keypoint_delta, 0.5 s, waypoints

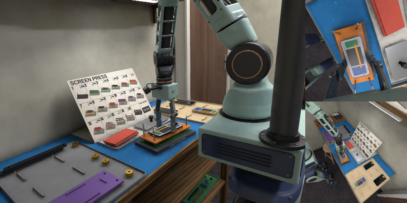R 38 361 881, 0 100 0, -69 0 72, 70. Base. Camera 430, -1 28 96, 100 5 0

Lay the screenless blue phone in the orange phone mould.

R500502500491500510510499490 B500500500
